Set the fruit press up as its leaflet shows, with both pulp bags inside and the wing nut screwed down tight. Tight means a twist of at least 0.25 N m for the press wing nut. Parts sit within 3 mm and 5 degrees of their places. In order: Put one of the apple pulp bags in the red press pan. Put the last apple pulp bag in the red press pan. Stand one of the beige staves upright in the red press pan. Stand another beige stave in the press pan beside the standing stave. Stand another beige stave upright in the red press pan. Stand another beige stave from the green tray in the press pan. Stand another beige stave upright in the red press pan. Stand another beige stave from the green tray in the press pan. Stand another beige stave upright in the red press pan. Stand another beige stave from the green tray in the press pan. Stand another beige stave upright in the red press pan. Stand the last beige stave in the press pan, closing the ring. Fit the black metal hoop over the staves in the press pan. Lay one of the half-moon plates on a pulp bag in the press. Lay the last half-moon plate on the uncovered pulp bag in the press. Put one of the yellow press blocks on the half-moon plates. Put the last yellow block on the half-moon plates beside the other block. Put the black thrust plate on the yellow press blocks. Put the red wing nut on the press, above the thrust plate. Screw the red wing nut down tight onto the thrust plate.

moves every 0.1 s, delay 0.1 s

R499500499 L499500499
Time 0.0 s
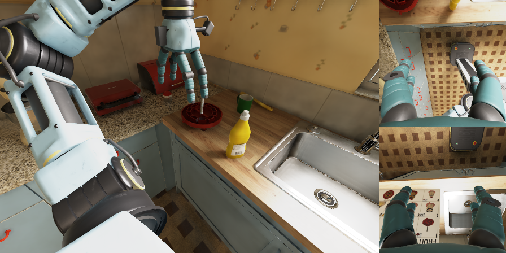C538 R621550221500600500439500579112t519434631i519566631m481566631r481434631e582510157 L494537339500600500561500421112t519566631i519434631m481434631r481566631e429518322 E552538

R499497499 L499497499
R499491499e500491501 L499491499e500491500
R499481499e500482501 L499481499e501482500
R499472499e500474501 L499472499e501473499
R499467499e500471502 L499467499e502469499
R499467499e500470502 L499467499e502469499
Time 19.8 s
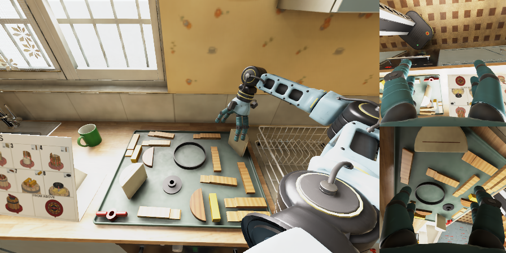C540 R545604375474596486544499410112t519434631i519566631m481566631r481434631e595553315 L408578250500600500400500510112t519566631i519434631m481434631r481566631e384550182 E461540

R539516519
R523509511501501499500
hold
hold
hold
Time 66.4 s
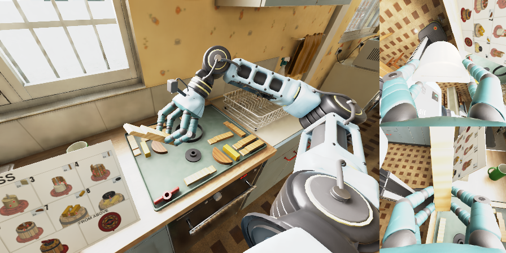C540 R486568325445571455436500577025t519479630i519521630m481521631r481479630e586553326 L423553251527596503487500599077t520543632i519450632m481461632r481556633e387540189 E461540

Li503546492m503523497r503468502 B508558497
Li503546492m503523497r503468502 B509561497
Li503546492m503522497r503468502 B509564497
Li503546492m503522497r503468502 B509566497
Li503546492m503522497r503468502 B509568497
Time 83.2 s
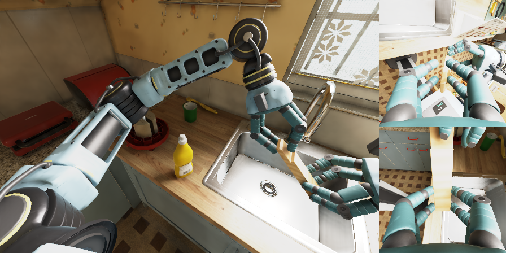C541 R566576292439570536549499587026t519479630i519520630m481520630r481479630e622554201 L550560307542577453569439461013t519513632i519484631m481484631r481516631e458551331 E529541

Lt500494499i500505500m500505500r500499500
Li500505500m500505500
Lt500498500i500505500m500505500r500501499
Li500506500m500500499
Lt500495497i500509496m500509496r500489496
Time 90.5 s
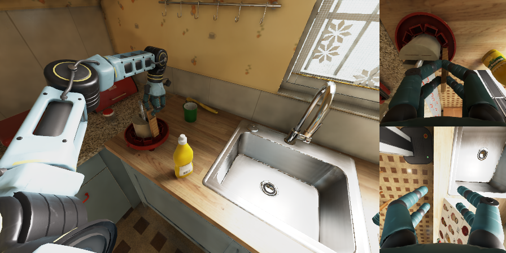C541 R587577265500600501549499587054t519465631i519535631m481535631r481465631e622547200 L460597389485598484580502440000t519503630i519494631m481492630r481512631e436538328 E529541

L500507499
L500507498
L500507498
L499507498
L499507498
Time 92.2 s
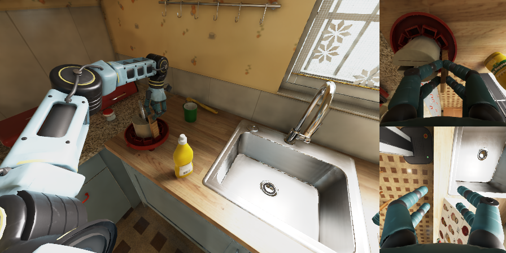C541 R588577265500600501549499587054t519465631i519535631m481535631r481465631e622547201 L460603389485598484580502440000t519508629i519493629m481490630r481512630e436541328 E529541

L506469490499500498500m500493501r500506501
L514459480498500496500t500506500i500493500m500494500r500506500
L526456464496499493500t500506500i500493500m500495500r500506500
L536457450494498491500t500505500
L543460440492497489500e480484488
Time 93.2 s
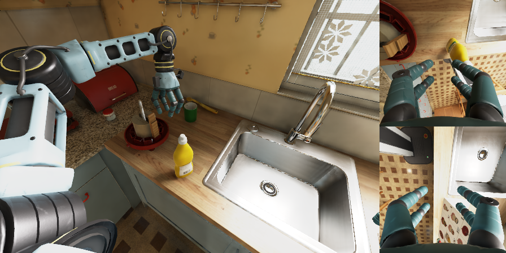C541 R588577265500600501549499587054t519465631i519535631m481535631r481465631e622547201 L482577360504596474580481444034t519525631i519475631m481475631r481525631e425530322 E529541

L548462433490497487500e499489495
L548462433491497487500e501488495
L548462433491497487500e504487496
L548462433491497487500e507487497
L548462434491497487500e509487497
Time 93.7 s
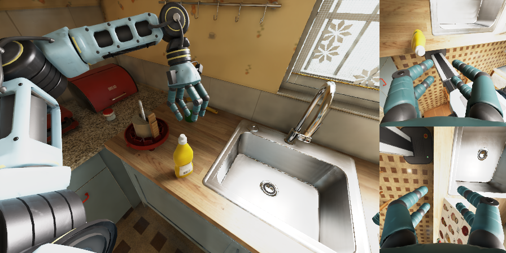C541 R588577265500600501549499587054t519465631i519535631m481535631r481465631e622547201 L502562335521591465578462450034t519525631i519475631m481475631r481525631e424526319 E529541

L547463435491497487500e512486498
L545465438491498487500e514486498
L541467443491498488500
L532474454493498490500
L523481467495498493500
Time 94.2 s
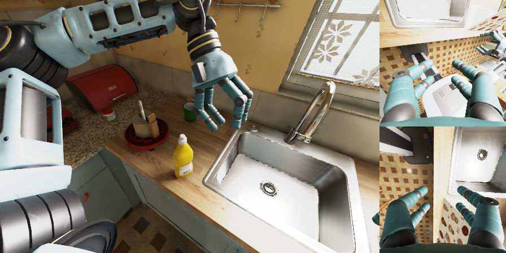C541 R588577265500600501549499587054t519465631i519535631m481535631r481465631e622547201 L521548310536582457572445457034t519525631i519475631m481475631r481525631e428520318 E529541

L513489480
hold
hold
L499499498499500499500
hold
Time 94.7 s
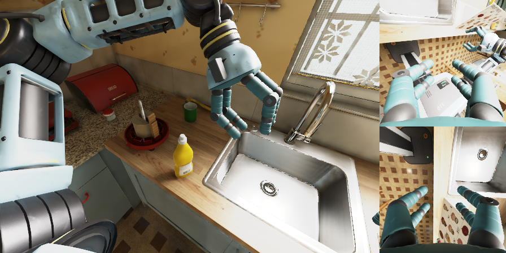C541 R588577265500600501549499587054t519465631i519535631m481535631r481465631e622547201 L527543302542578454569440460034t519525631i519475631m481475631r481525631e430518318 E529541

hold
hold
hold
L499500500
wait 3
L498500499
B500498500
B500494500
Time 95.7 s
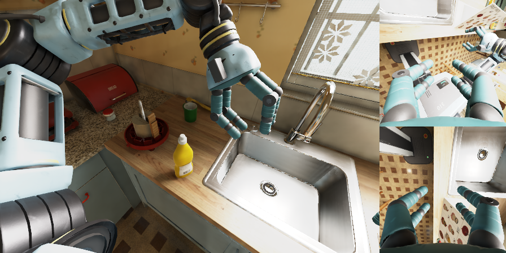C541 R588577265500600501549499587054t519465631i519535631m481535631r481465631e622547201 L527543302542578453569439461034t519525631i519475631m481475631r481525631e430519318 E529541

B500489500
B500484499
B500480499
B500476499
B499472499
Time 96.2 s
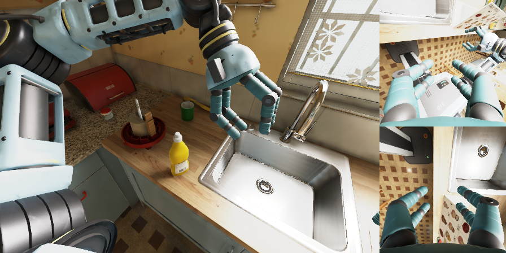C541 R588577265500600501549499587054t519465631i519535631m481535631r481465631e622547200 L527543302542578453569439461034t519525631i519475631m481475631r481525631e430519318 E529541

B499467498
B500463498
B500460498
B499456498
R500500499 B499452498
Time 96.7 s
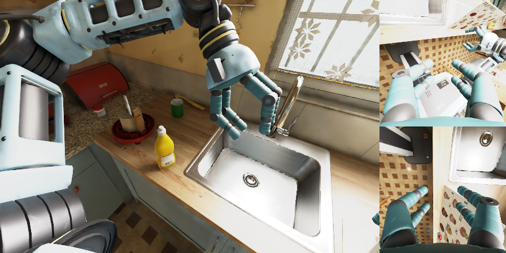C541 R588577265500600501549499587054t519465631i519535631m481535631r481465631e624547199 L527543302542578453569439461034t519525631i519475631m481475631r481525631e433519317 E529541

B500449498
B500447498
B499443498
B499440497
B499438497
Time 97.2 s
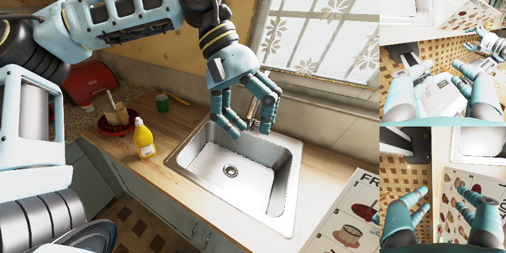C541 R587577265500600501549499587054t519465631i519535631m481535631r481465631e625547199 L527543302542578453569439461034t519525631i519475631m481475631r481525631e433519316 E529541

B499436497
B499434497
B500433497
B500432497
B499430497
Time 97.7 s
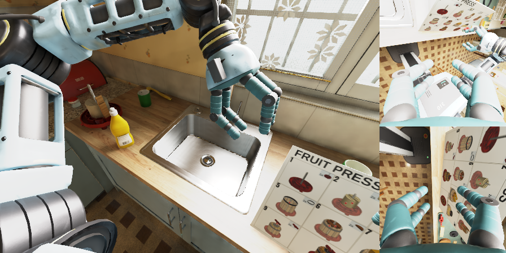C541 R587577265500600501549499587054t519465631i519535631m481535631r481465631e622547201 L527543302542578453569439461034t519525631i519475631m481475631r481525631e430519318 E529541

B499429497
B499429497
B499429497
B499429497
B499429497
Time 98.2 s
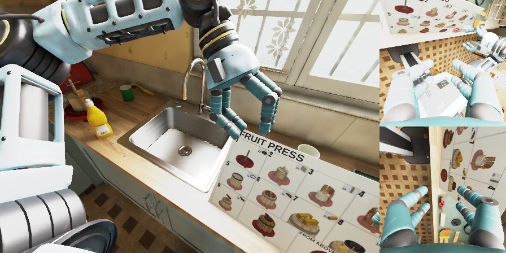C541 R587577265500600501549499587054t519465631i519535631m481535631r481465631e621547201 L527543302542578453569439461034t519525631i519475631m481475631r481525631e430519318 E529541

B499430497
B500431497
B500433497
B499434497
B499436497
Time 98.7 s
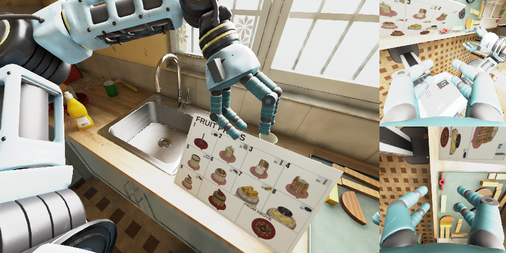C541 R587577265500600501549499587054t519465631i519535631m481535631r481465631e621547201 L527543302542578453569439461034t519525631i519475631m481475631r481525631e430519318 E529541

B499438498
B499440498
B499443498
B500446497
B500449497
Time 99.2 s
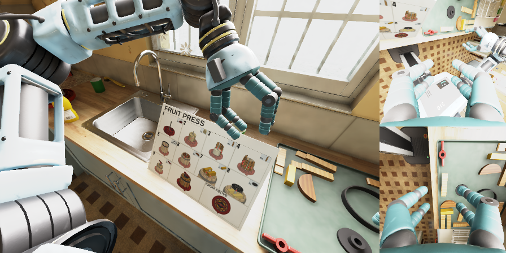C541 R587577265500600501549499587054t519465631i519535631m481535631r481465631e621547201 L527543302542578453569439461034t519525631i519475631m481475631r481525631e430519318 E529541

B500452498
B499456499
B499459498
B499463498
B500467499
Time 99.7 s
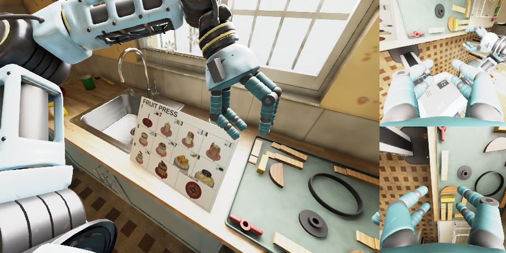C541 R587577265500600501549499587054t519465631i519535631m481535631r481465631e621547201 L527543302542578453569439461034t519525631i519475631m481475631r481525631e429519318 E529541

B500472499
L498500501 B500476499
B500480499
B500484499
B500489499
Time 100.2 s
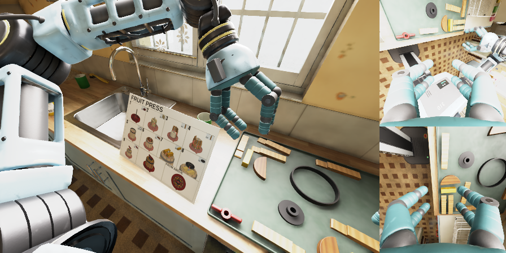C541 R587578265500600501549499587054t519465631i519535631m481535631r481465631e621547201 L527543302542578453569439461034t519525631i519475631m481475631r481525631e429519318 E529541

B500493500
hold
hold
hold
hold
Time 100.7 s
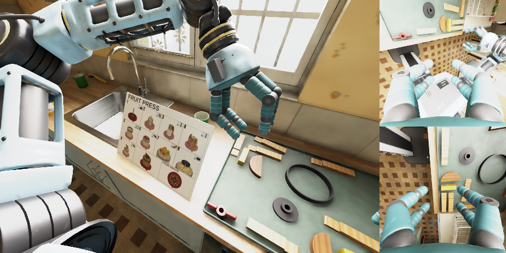C541 R587577265500600501549499587054t519465631i519535631m481535631r481465631e621547201 L527543302542578453569439461034t519525631i519475631m481475631r481525631e430519318 E529541

hold
hold
E497501
E479502
E449503
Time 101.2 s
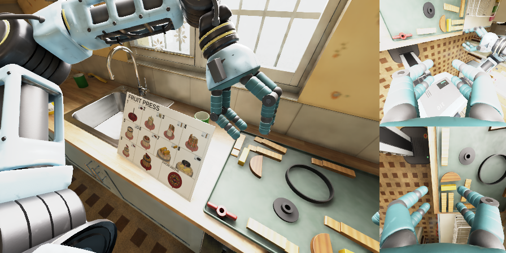C541 R587577265500600501549499587054t519465631i519535631m481535631r481465631e622547201 L527543302542578453569439461034t519525631i519475631m481475631r481525631e430519318 E529541

E414505
E384507
E365509
E361509
E372508
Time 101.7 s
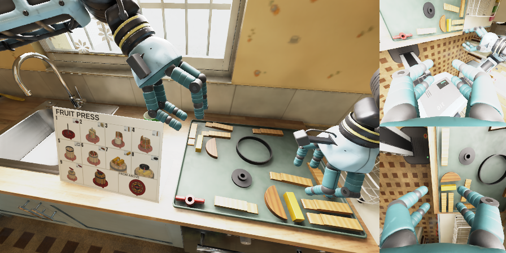C543 R564577300499600501507499600054t519465631i519535631m481535631r481465631e622546256 L494542307558578476579439494034t519525631i519475631m481475631r481525631e399518280 E504543

E396507
E432505
hold
hold
hold
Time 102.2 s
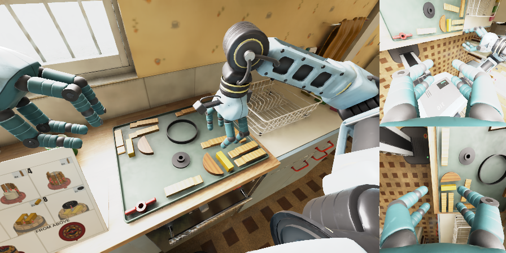C545 R523576322499600500458499591054t519465631i519535631m481535631r481465631e595546312 L457542295562578507572439533034t519525631i519475631m481475631r481525631e388518226 E475545

hold
hold
hold
R502506505 L500504503
R504515513500501500500 L500511508
R508530528500502500500 L500522518
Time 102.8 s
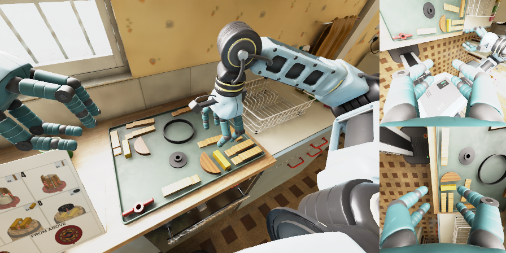C545 R520577324499600500455499590054t519465631i519535631m481535631r481465631e593546315 L456542294562578509571439535034t519525631i519475631m481475631r481525631e388518223 E474545

R512544542500503500500 L501533528
R516556554500504500500 L501540535500499500500
R518564561501504499500 L501542536
R519567563501504499500 L501536530
R520568563501504499500 L500526521e505505517
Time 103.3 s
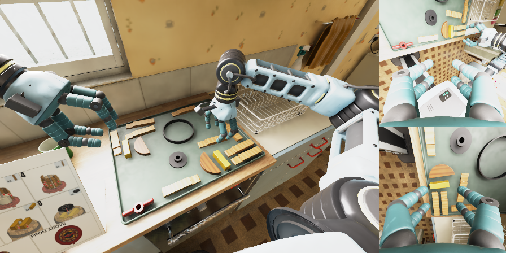C545 R525596342499600499460501591054t519465631i519535631m481535631r481465631e595551313 L456556306562578508571439535034t519525631i519475631m481475631r481525631e389521231 E474545

R519566561502504500500 L500515511
R518562557502504500500
R515550546
R511536533502503499500
R506521519
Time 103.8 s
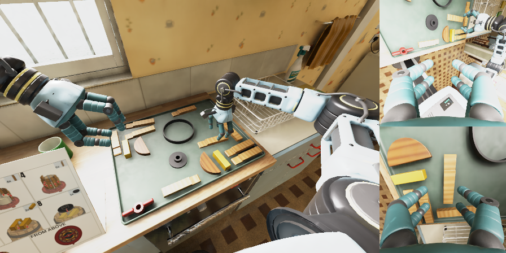C545 R532620365500600498464502593054t519465631i519535631m481535631r481465631e591558316 L456561310562578509571439535034t519525631i519475631m481475631r481525631e390522235 E474545

L499499498
R500503502502500500500
hold
hold
R500499499
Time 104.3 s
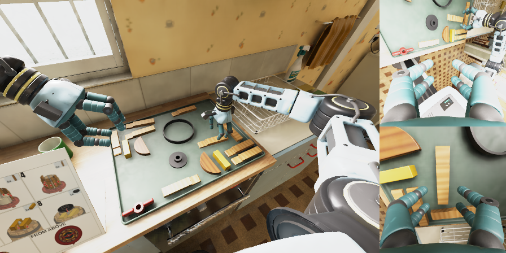C545 R533624369500600500465500594054t519465631i519535631m481535631r481465631e589560317 L456561310562578509571439535034t519525631i519475631m481475631r481525631e390522235 E474545

hold
hold
hold
hold
R498498498
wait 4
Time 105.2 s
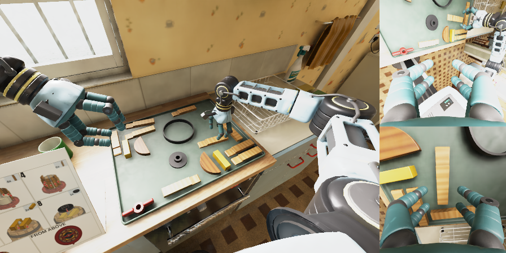C545 R532624369500600500465500594054t519465631i519535631m481535631r481465631e589560317 L456561310562578509571439535034t519525631i519475631m481475631r481525631e390522235 E474545

R500507499e497498501 Le499497501
R500516499
R500526499
R500531499
R500529499
R500525498t499506500i500494500m500494500r500506500
